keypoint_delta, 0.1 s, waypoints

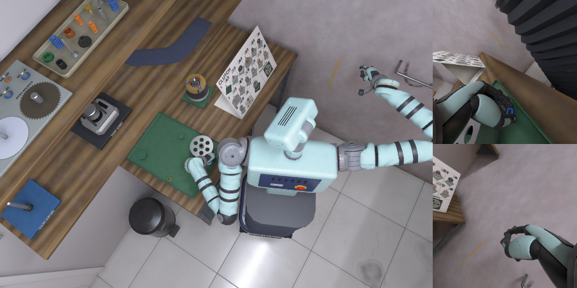R 566 1189 734, 1 97 26, 3 -26 97, 0, tips 28 65 80, 24 92 102, 4 34 54. L -153 1535 467, 0 100 0, -61 0 -79, 10, tips 13 -27 105, 20 -48 106, 5 -49 105. Base. Camera 2351, -8 93 35, 100 8 0

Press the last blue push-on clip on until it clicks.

R499500500500500501500500501t500500500i500500500m500500500 L500498501506500506494500490t501493498i499504499m500503499 B500500500
